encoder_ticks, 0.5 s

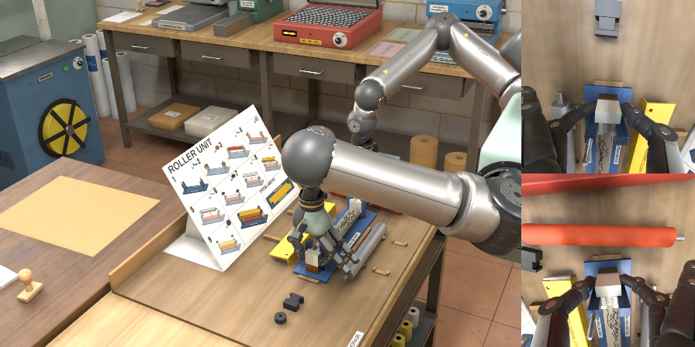R joints 117 29 -122 112 -65 15 -10, 487 -148 925, 0 -1 -100, -100 0 0, 35, tips 0 -27 145, 23 103 129, 0 25 147, -23 100 131. L joints 116 30 -120 112 -66 14 -10, 487 147 924, 0 0 -100, 100 0 0, 34, tips 0 27 145, 23 -101 131, 0 -25 146, -23 -102 130. Torso joints 699. Base. Camera -54 1201 1825, 47 -73 -49, -86 -51 -5
3376,2381,664,3327,1306,2214,1932,35,0,-27,145,23,103,129,0,25,147,-23,100,131,3365,2388,677,3327,1296,2208,1930,34,0,27,145,23,-101,131,0,-25,146,-23,-102,130,699,0,0,2048

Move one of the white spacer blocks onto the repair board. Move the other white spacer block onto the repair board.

3376,2381,664,3327,1306,2214,1932,13,0,4,132,23,98,134,0,-19,123,-23,97,133,3365,2388,677,3327,1296,2208,1930,13,0,-4,132,23,-98,134,0,19,123,-23,-98,134,699,0,0,2048
